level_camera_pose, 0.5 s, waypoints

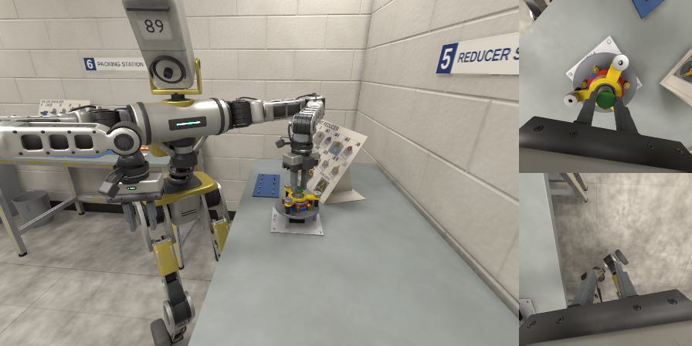R -273 338 500, 0 100 0, -99 0 -16, 34. L 132 355 746, 0 100 0, 83 0 55, 31. Base. Camera 485, 0 38 93, 100 -1 0
R432584375500600500401500484034 L533589437500600500583500555031 B500500500

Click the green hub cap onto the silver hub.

L533593437500600500583500555021
